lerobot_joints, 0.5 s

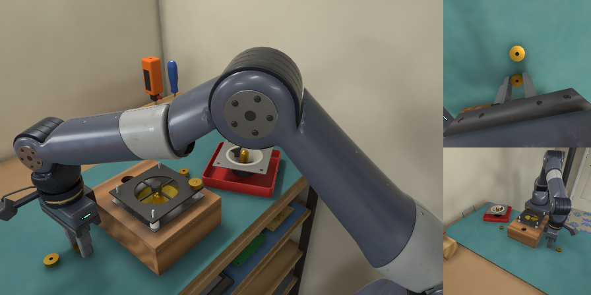R joints -33 54 50 0 76 112, 561 325 25, 0 0 -100, 98 19 -1, 25. Torso joints 430. Camera 67 421 511, 62 -58 -53, -68 -73 0
{"j1.pos": -33.0, "j2.pos": 54.4, "j3.pos": 49.9, "j4.pos": 0.0, "j5.pos": 75.9, "j6.pos": 112.2, "grip.pos": 23, "t1.pos": 430.0}

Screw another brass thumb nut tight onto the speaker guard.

{"j1.pos": -33.0, "j2.pos": 53.5, "j3.pos": 48.8, "j4.pos": 0.0, "j5.pos": 78.0, "j6.pos": 106.3, "grip.pos": 0, "t1.pos": 430.0}
